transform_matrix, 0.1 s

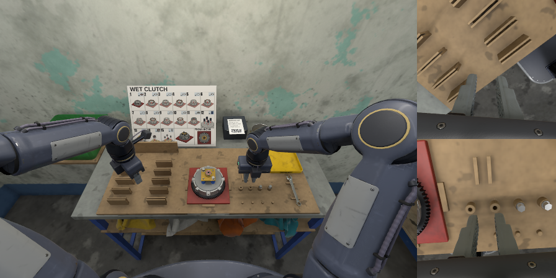R 447 -168 88, 0 0 -100, 0 -100 0, 20. L 413 245 164, 0 0 -100, -71 -70 0, 24. Base. Camera 54 -1 722, 70 -1 -72, -1 -100 0
right matrix: 1.000 0.004 0.004 0.447 0.004 -1.000 0.003 -0.168 0.004 -0.003 -1.000 0.088; gripper: 0.020
left matrix: 0.701 -0.714 -0.001 0.413 -0.714 -0.701 0.000 0.245 0.000 0.001 -1.000 0.164; gripper: 0.024
base: 0.000 0.000 0.000

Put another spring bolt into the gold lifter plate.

right matrix: 1.000 -0.010 0.003 0.437 -0.010 -1.000 0.003 -0.212 0.003 -0.003 -1.000 0.068
left matrix: 0.701 -0.713 -0.002 0.413 -0.713 -0.701 0.001 0.245 -0.002 0.000 -1.000 0.164
